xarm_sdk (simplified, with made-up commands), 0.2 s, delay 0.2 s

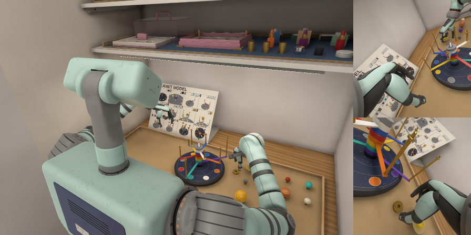R 563 -124 61, 0 0 -100, 82 58 0, 30, tips 13 10 104, 13 69 105, 5 36 63. L 531 235 196, -8 -15 -98, -87 50 0, 32, tips 13 -9 105, 13 -69 105, 5 -36 63. Base. Camera -220 -345 737, 72 50 -48, 54 -84 -6
right.set_servo_cartesian([563.4, -123.9, 60.8, -179.9, -0.1, 125.1])
right.set_gripper_position(317)
right.move_thumb(12.8, 9.9, 104.3)
right.move_index(12.7, 68.8, 105.3)
right.move_middle(5.2, 36.4, 62.9)
left.set_servo_cartesian([530.9, 235.2, 195.8, -179.9, -10.0, -120.0])
left.set_gripper_position(334)
left.move_thumb(13.2, -8.6, 104.5)
left.move_index(12.9, -69.4, 105.5)
left.move_middle(4.7, -36.2, 62.5)
base.move(0.0, 0.0, 0.0)

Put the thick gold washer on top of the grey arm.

right.set_servo_cartesian([563.7, -123.2, 55.9, -179.9, -0.1, 125.1])
right.set_gripper_position(245)
right.move_thumb(12.9, 16.3, 104.4)
right.move_index(12.7, 62.3, 105.4)
right.move_middle(5.2, 36.4, 61.9)
left.set_servo_cartesian([530.8, 235.7, 195.7, -179.9, -10.0, -120.0])
left.move_thumb(13.2, -8.7, 104.5)
left.move_index(13.0, -69.5, 105.5)
left.move_middle(4.7, -36.2, 62.6)
base.move(0.1, 0.2, 0.0)
